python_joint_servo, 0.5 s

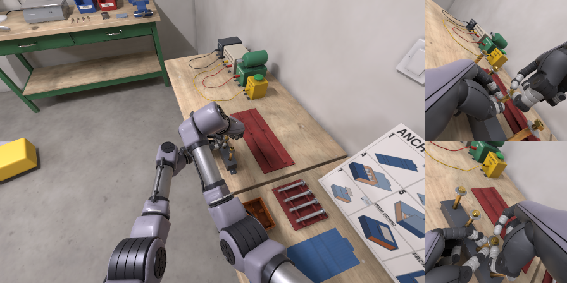R joints 47 -19 64 -47 -95 58, 656 -193 897, 0 1 -100, 54 -84 -1, 10, tips 15 28 108, 22 64 109, 5 43 74, -11 40 66, -27 38 59. L joints 53 -19 32 72 -51 -4, 663 -182 871, -24 -96 -16, -97 25 0, 3, tips 15 -38 124, 21 -56 125, 5 -56 125, -12 -42 58, -28 -40 53. Torso joints 350. Base. Head -16 52. Camera 233 -20 1457, 60 -17 -78, -27 -96 0
right.servo_j([0.823, -0.323, 1.117, -0.814, -1.651, 1.017])
right.gripper.move(0.010)
right.move_thumb(0.015, 0.028, 0.108)
right.move_index(0.022, 0.064, 0.109)
right.move_middle(0.005, 0.043, 0.074)
right.move_ring(-0.011, 0.040, 0.066)
right.move_little(-0.027, 0.038, 0.059)
left.servo_j([0.917, -0.328, 0.565, 1.259, -0.889, -0.073])
left.gripper.move(0.003)
left.move_thumb(0.015, -0.038, 0.124)
left.move_index(0.021, -0.056, 0.125)
left.move_middle(0.005, -0.056, 0.125)
left.move_ring(-0.012, -0.042, 0.058)
left.move_little(-0.028, -0.040, 0.053)
torso.move(0.350)
base.move(0.000, 0.000, 0.000)
head.move(-0.273, 0.902)

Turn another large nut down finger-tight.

right.servo_j([0.715, -0.181, 1.475, -0.180, -1.551, 0.021])
right.move_middle(0.005, 0.044, 0.074)
right.move_ring(-0.012, 0.040, 0.065)
left.servo_j([0.914, -0.334, 0.564, 1.257, -0.886, -0.073])
left.gripper.move(0.000)
left.move_thumb(0.015, -0.043, 0.123)
left.move_index(0.021, -0.054, 0.124)
left.move_middle(0.005, -0.051, 0.124)
left.move_ring(-0.012, -0.041, 0.059)
left.move_little(-0.028, -0.039, 0.054)
